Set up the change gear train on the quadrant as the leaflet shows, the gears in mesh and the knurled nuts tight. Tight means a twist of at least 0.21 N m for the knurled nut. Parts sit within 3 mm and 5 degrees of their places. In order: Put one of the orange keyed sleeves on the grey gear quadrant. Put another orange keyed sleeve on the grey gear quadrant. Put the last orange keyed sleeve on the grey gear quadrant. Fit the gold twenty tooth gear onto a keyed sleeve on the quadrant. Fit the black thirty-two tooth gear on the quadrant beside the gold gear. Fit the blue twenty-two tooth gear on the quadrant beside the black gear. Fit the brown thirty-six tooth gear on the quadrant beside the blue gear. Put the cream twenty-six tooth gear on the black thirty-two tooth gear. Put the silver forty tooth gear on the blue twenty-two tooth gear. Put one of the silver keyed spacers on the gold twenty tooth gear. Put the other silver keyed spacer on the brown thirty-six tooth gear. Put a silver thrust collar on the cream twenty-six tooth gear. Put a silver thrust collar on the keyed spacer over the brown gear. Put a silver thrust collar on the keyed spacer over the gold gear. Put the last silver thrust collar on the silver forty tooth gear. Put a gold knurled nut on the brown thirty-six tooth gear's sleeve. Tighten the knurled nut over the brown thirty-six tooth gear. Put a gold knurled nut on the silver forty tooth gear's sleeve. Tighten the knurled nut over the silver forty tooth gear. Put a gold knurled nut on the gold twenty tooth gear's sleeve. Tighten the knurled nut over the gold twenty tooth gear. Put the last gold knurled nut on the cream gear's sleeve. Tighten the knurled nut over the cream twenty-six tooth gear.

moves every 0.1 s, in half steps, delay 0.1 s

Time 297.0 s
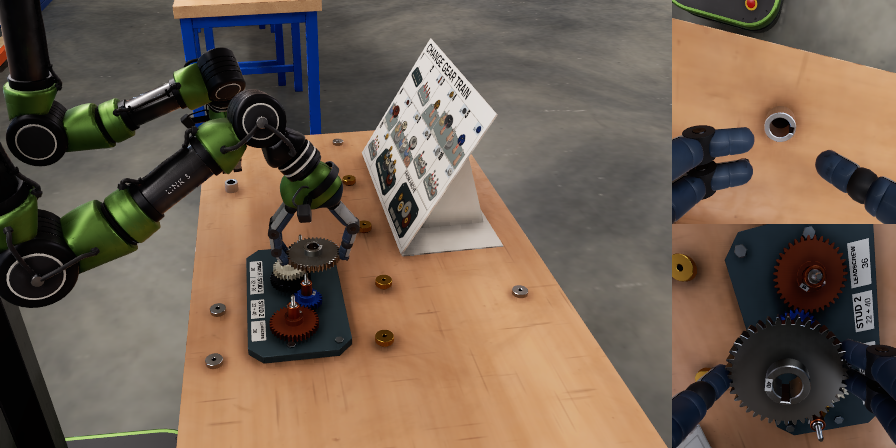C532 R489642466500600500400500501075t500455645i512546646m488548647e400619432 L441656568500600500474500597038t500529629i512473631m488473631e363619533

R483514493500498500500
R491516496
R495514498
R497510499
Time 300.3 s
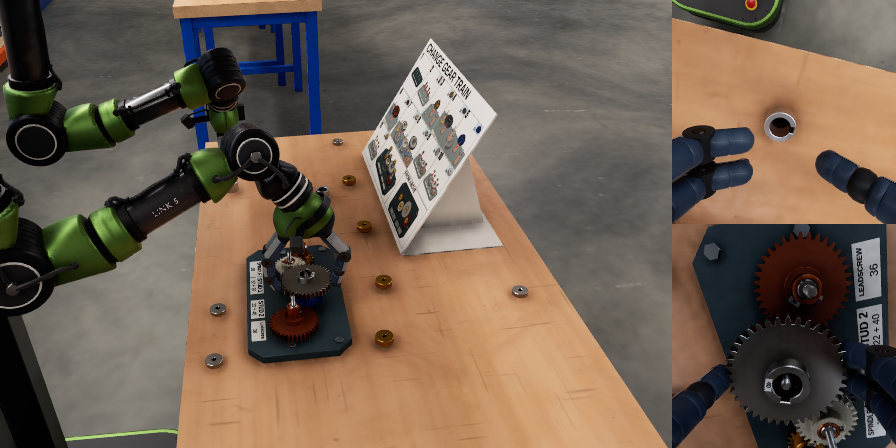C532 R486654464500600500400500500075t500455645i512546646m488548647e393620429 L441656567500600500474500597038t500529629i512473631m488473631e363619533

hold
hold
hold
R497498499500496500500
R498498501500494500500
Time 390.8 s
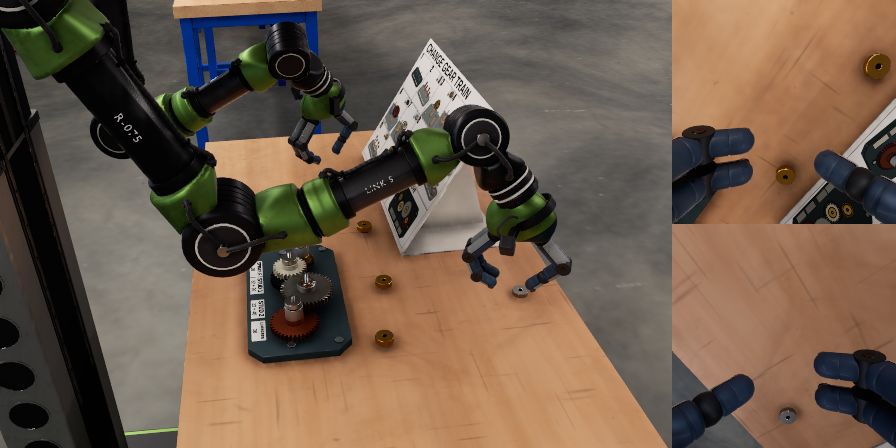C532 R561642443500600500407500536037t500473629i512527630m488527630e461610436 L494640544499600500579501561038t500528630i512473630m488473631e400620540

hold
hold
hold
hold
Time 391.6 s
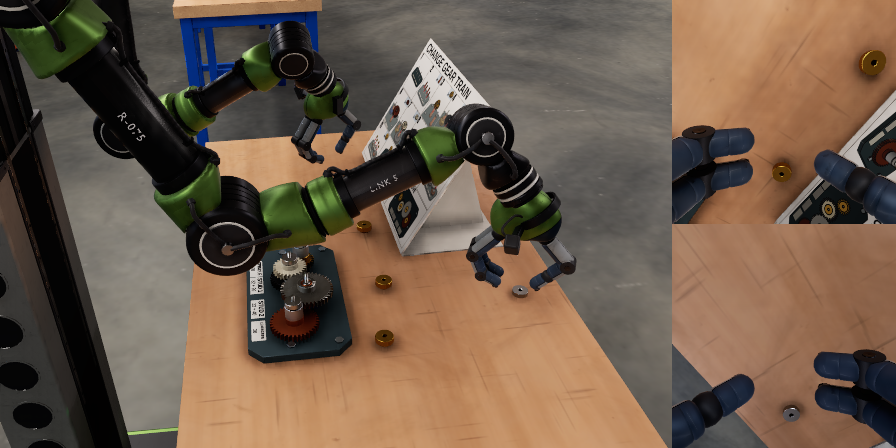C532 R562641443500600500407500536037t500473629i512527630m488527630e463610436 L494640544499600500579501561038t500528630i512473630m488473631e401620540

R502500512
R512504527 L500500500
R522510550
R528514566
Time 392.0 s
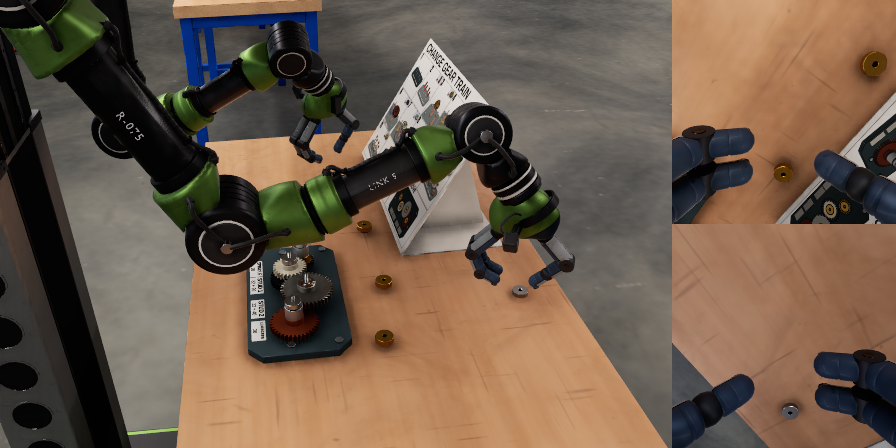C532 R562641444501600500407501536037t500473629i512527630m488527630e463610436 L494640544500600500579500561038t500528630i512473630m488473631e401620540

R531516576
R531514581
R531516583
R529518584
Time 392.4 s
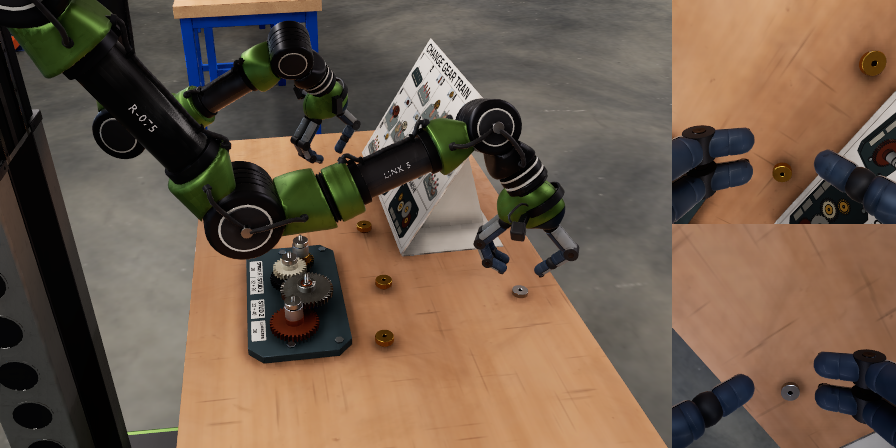C532 R567644455500600500407500536037t500473629i512527630m488527630e468606441 L494640544499600500579500561038t500528630i512473630m488473631e401620540

R528526583
R524534575
R517544559
R513548541
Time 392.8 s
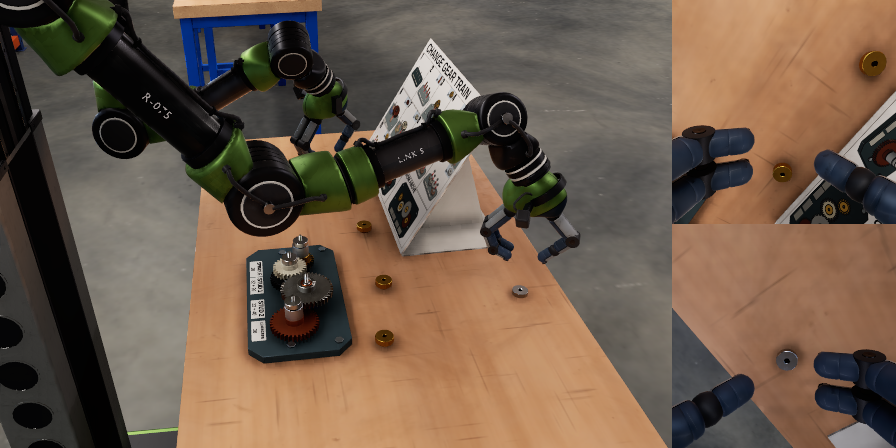C532 R572648468500600500407500536037t500473629i512527630m488527630e474602447 L494640544500600500579500561038t500528630i512473630m488473631e401620540

R507544521
R501538511
R497528504
R497518499
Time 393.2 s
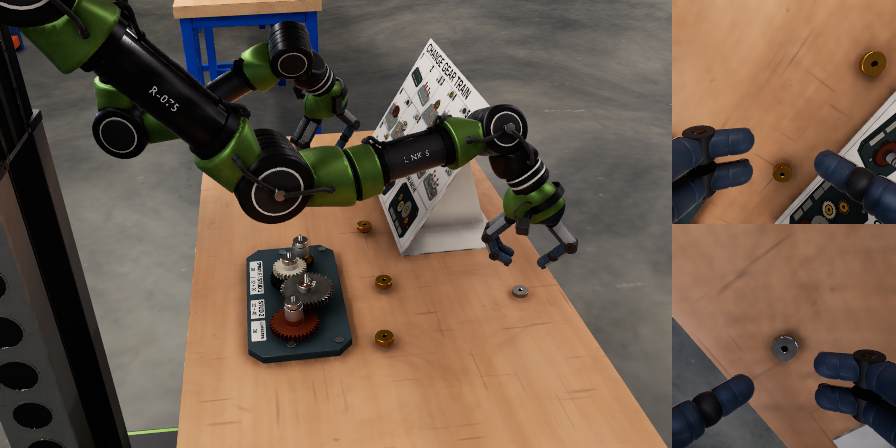C532 R574655473500600500407500536037t500473629i512527630m488527630e476600450 L494640544499600500579500561038t500528630i512473630m488473631e401620540

R497510499
hold
hold
hold
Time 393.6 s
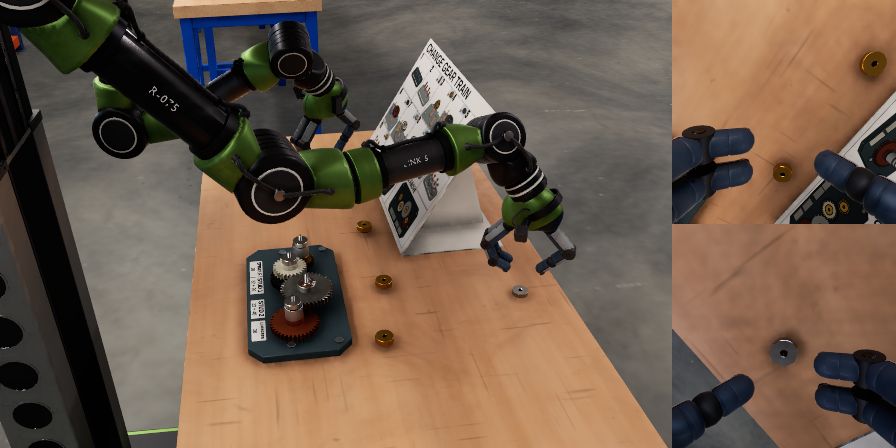C532 R574658474500600500407500536037t500473629i512527630m488527630e476600450 L494640544499600500579500561038t500528630i512473630m488473631e401620540

hold
hold
hold
R498498496
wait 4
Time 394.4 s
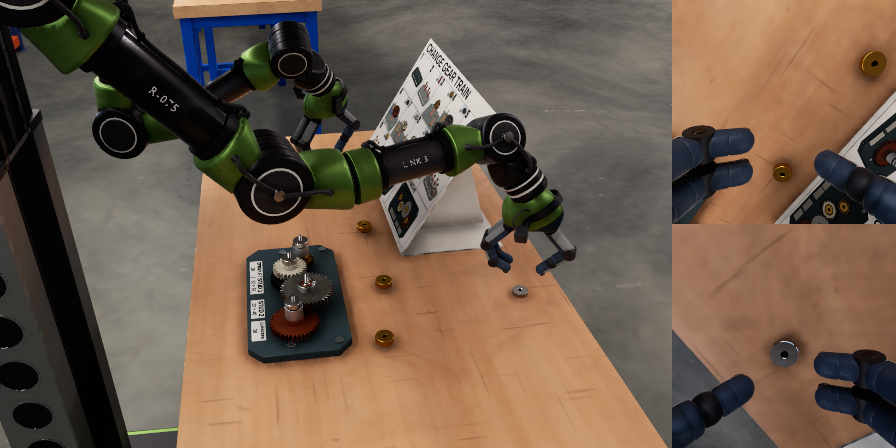C532 R574658473500600500407500536037t500473629i512527630m488527630e476600450 L494640544499600500579500561038t500528630i512473630m488473631e401620540

R498508501
R499518503
R501532506
R501540506
R499542503
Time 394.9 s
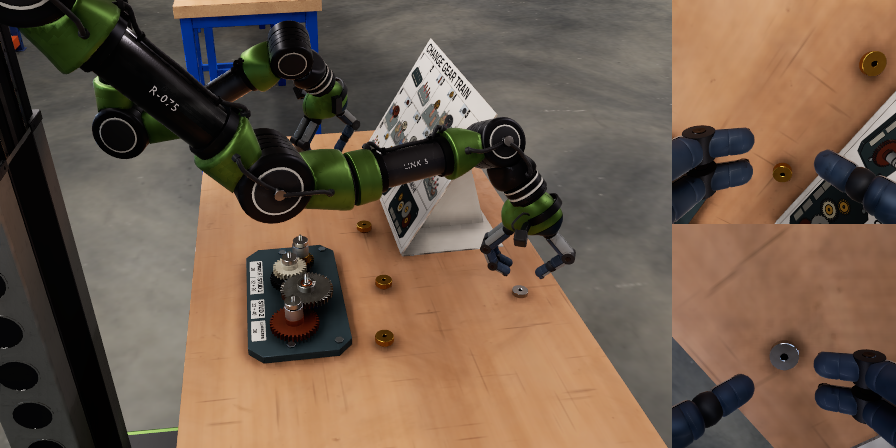C532 R574660474500600500407500536037t500473629i512527630m488527630e476599450 L494640544499600500579500561038t500528630i512473630m488473631e401620540

R498538501
R497532499
R497526499
R497520499
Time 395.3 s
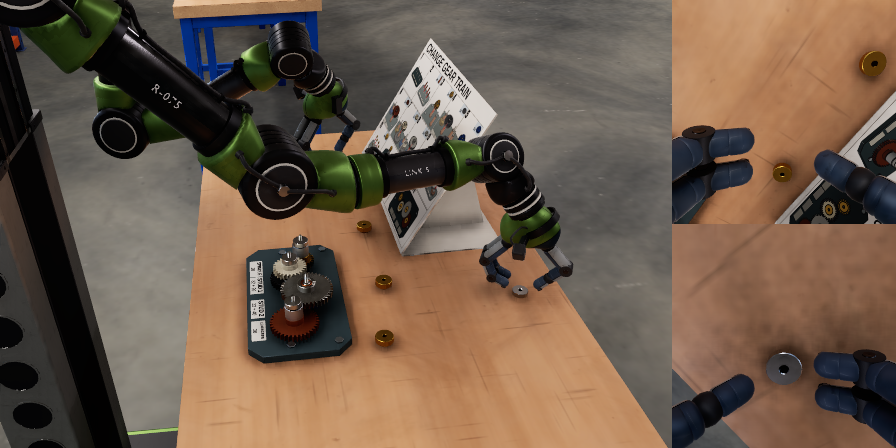C532 R574667474500600500407500536037t500473629i512527630m488527630e477598450 L494640544499600500579500561038t500528630i512473630m488473631e401620540

R499514498
R499510498
hold
hold
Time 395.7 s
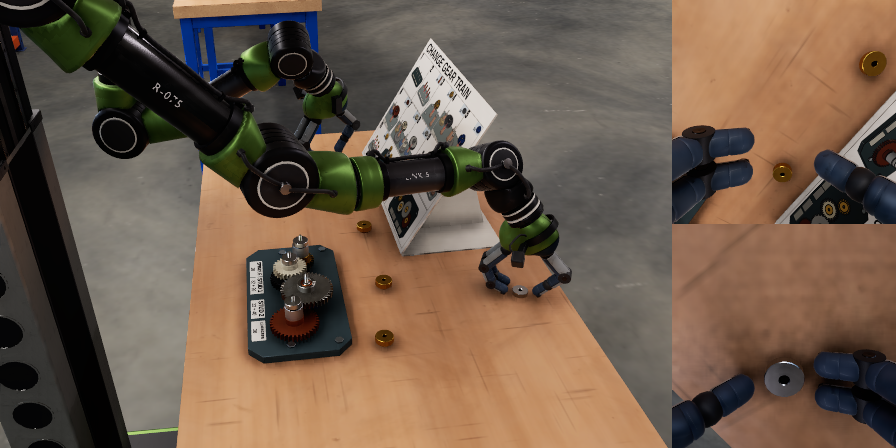C532 R574670474500600500407501536037t500473629i512527630m488527630e478598451 L494640544499600500579500561038t500528630i512473630m488473631e401620540

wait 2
Rt500499500
Rt500504500i500495500m500496500
R499500498
Rm500496500
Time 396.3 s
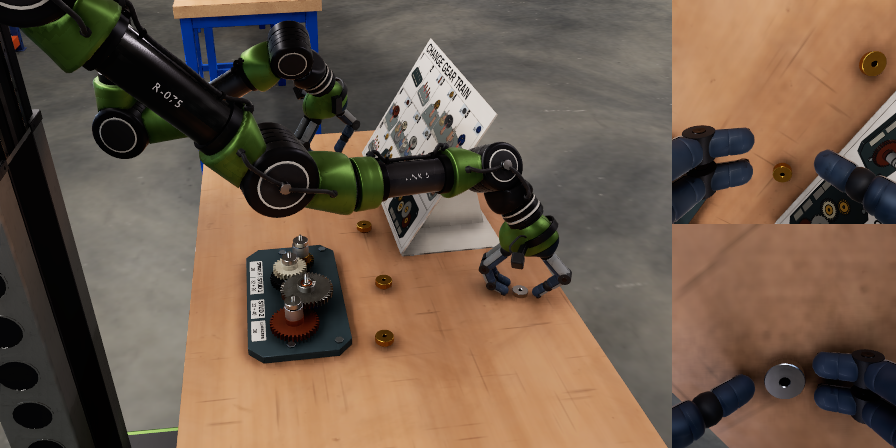C532 R574670474501600500407501536034t500474629i512525630m488525630e478598451 L494640544499600500579500561038t500528630i512473630m488473631e401620540

Rt500504501i500495501m500496501
Rt500504501m500496501
Rt500504500i500495500m500495500
Rt500505501i500494500m500495500
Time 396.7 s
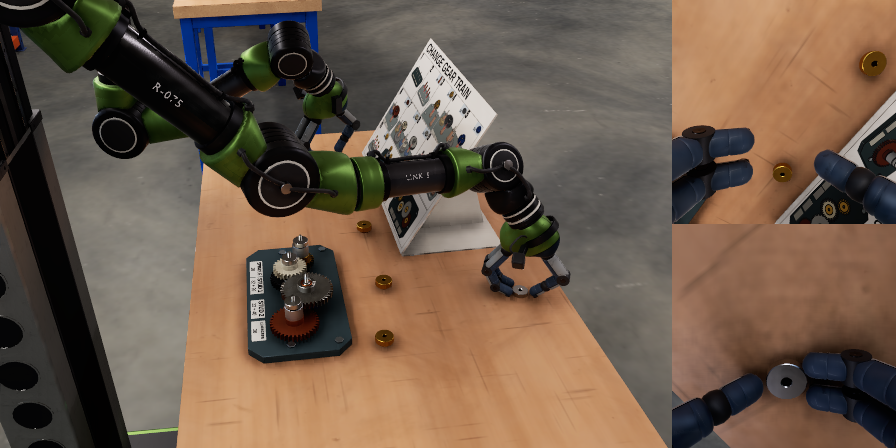C532 R574670474501600500407501536024t500479629i512520631m488520631e478598451 L494640544500600500579500561038t500528630i512473630m488473631e401620540

Rt500505501i500494500m500495500
Rt500499501i500499500m500495500
Rt500501500i500498499m500499500
Rt500503498i500497498m500498499
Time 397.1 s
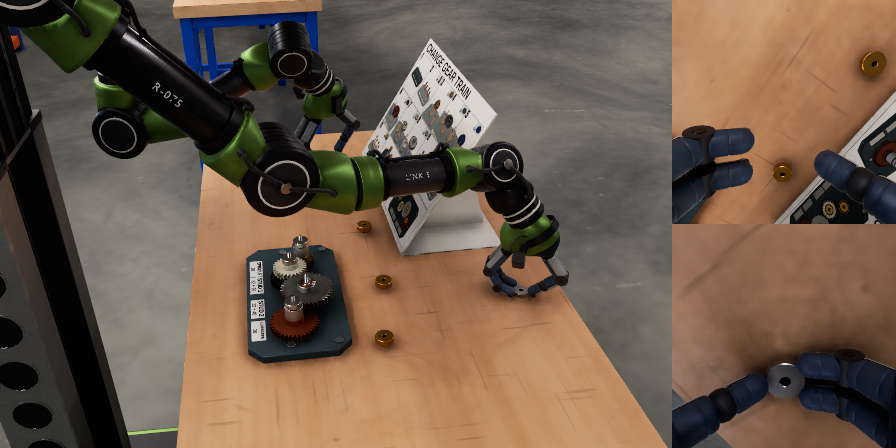C532 R574670474501600500407501536018t500481630i512517632m488516631e478598451 L494640544500600500579500561038t500528630i512473630m488473631e401620540

Rt500506497i500496498m500498498
hold
Rt500505498
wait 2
R497498499
R497496499
R496492497
R498486496
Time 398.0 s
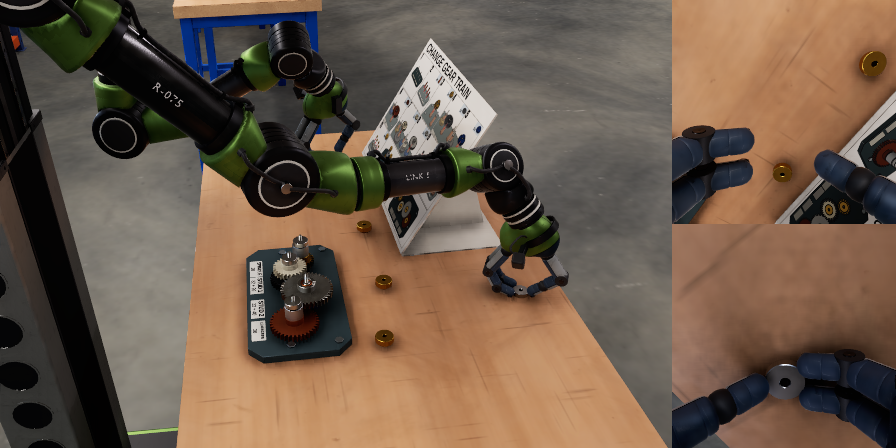C532 R574670474500600500407500536018t500482629i512517631m488517631e478598451 L494640544499600500579500561038t500528630i512473630m488473631e401620540

R499482498
R499478498
R497474499
R493470499
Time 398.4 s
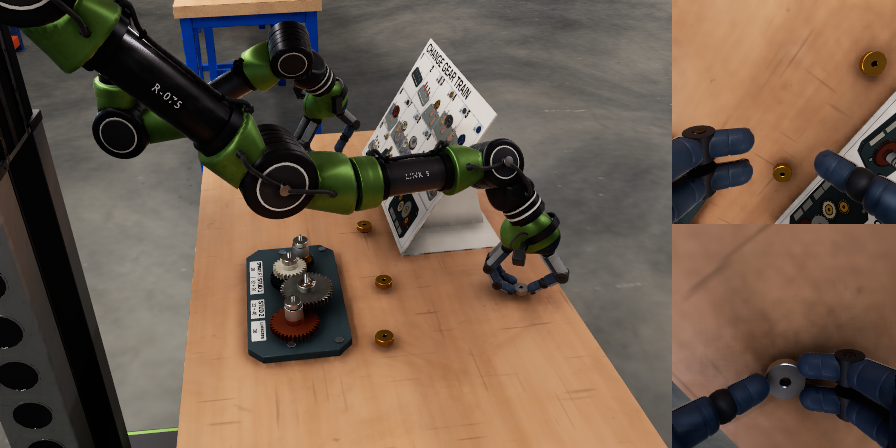C532 R574668474500600500407500536017t500482629i512517631m488517631e477598450 L494640544499600500579500561038t500528630i512473630m488473631e401620540

R478468498500498500500
R461468496
R446476492500496500500
R436484491500494500500
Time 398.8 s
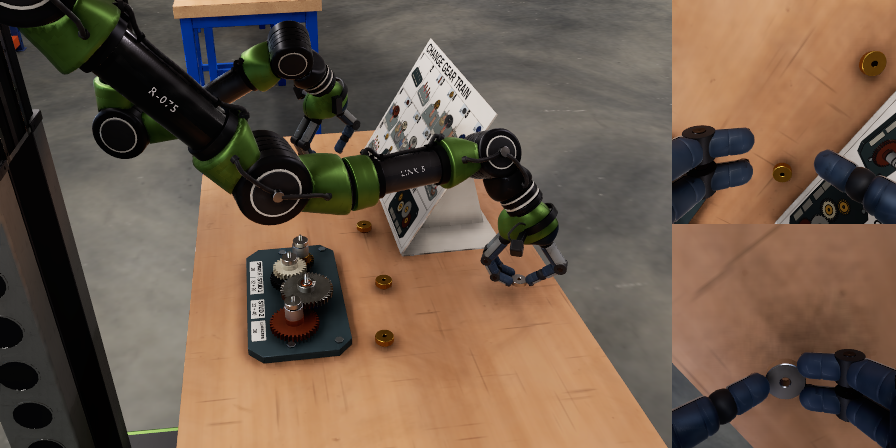C532 R572663474501600500406501535017t500482629i512517631m488517631e474601449 L494640544499600500579500561038t500528630i512473630m488473631e401620540

R434490492
R434494492500494500500
R433498493501494502500
R433498493501494502500
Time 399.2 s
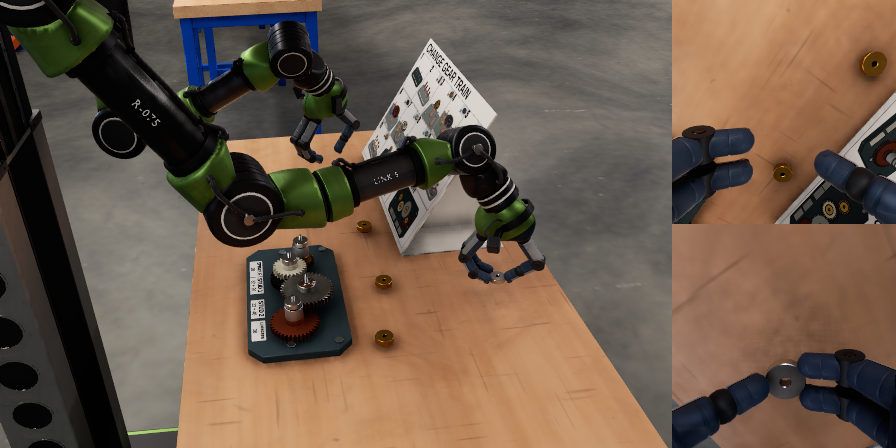C532 R562661472501600500405501533017t500482629i512517631m488517631e464608446 L494640544499600500579500561038t500528630i512473630m488473631e401620540

R433496493500494500500
R434494492500494500500
R432492491498494501500
R432488491498494501500
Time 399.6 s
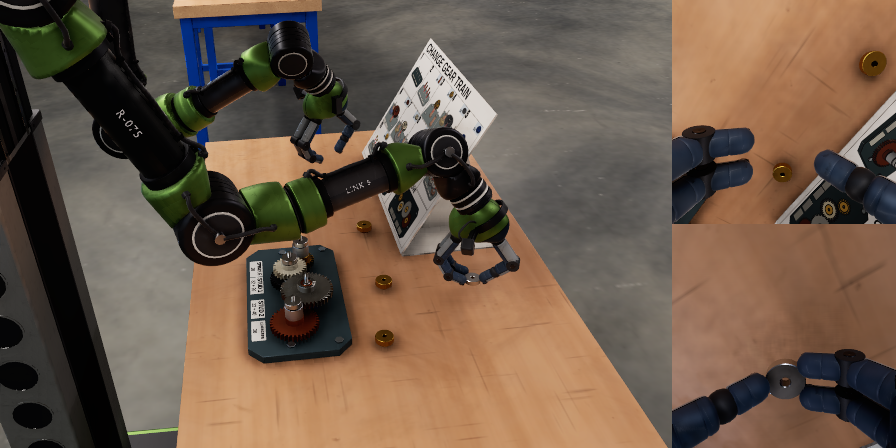C532 R552661471501600500404501529017t500482629i512517631m488517631e455613443 L494640544499600500579500561038t500528630i512473630m488473631e401620540

R432486491500494500500
R434482492500494500500t500503499i500495497m500496498
R435478493501494502500
R435474493501494502500
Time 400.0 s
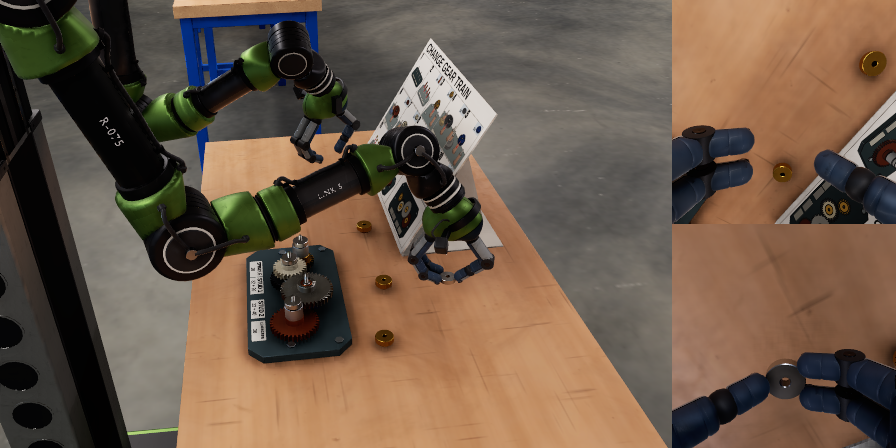C532 R542659470501600500404501526017t500482629i512517631m488517631e446616440 L494640544499600500579500561038t500528630i512473630m488473631e401620540

R436472495501494502500
R438470494
R437468493498494501500
R437464493
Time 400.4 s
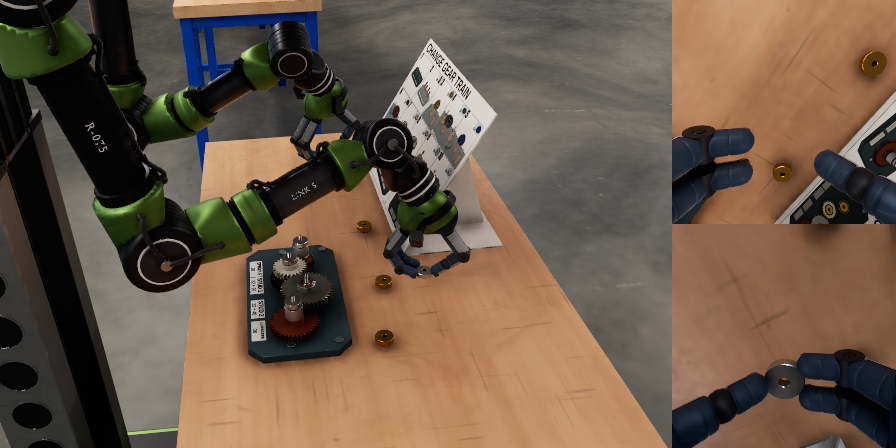C532 R532655469501600500403501523018t500482629i512517631m488516630e438618437 L494640544499600500579500561038t500528630i512473630m488473631e401620540

R436466491500494500500
R438468490500494500500
R436470491500494500500
R435472493
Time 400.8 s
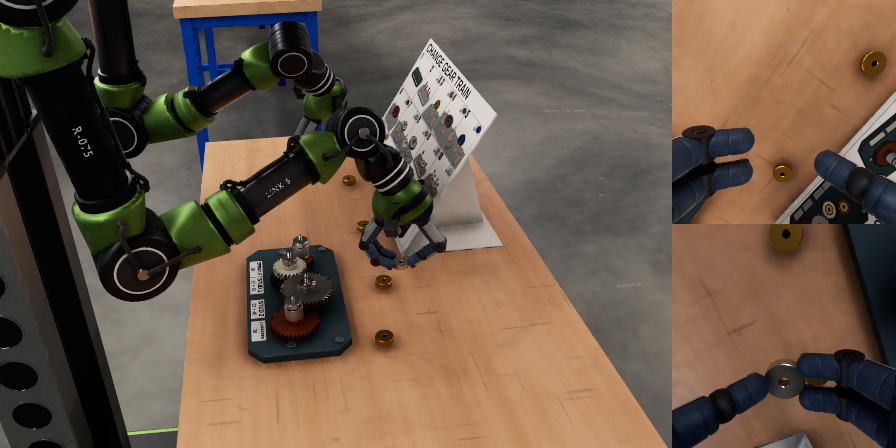C532 R522650468501600500402501520018t500482629i512517631m488516630e431619434 L494640544499600500579500561038t500528630i512473630m488473631e401620540

R434476494501494502500
R435480493501494502500
R435486493501494502500
R435490493500494500500
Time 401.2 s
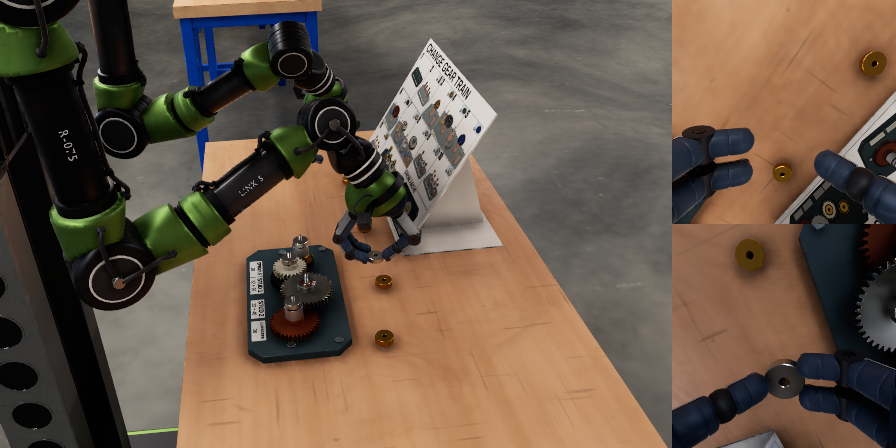C532 R512646467501600500402501517018t500482629i512517631m488516630e423620431 L494640544499600500579500561038t500528630i512473630m488473631e401620540

R433492493500494500500
R433494493498494501500
R430496492498494501500
R430498492500494500500
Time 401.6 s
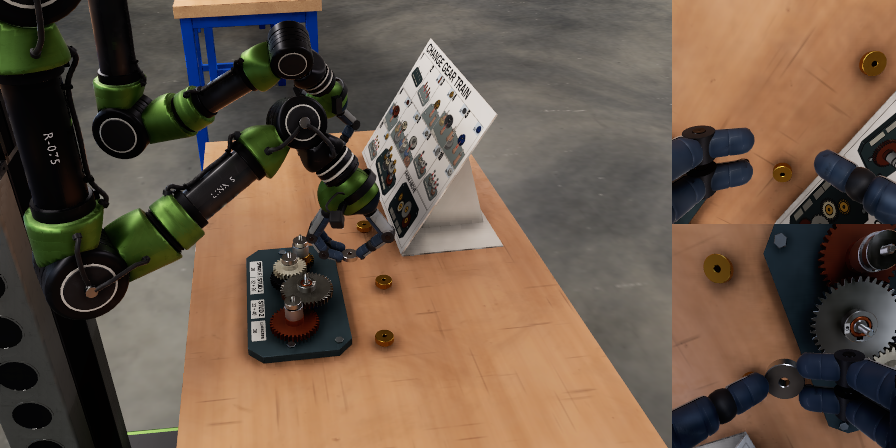C532 R502645466501600500401501514018t500482629i512516631m488516630e416620426 L494640544499600500579500561038t500528630i512473630m488473631e401620540

R432500491500494500500
R436502491501494502500
R446508492
R459514495500496500500
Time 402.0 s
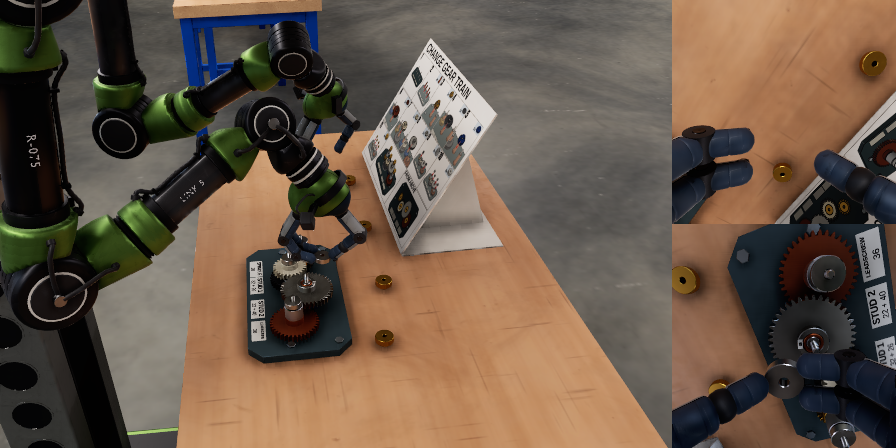C532 R492645465501600500401501511018t500482629i512516631m488516630e408619420 L494640544499600500579500561038t500528630i512473630m488473631e401620540

R471520497
R484522499500498500500
R491520500
R496514502
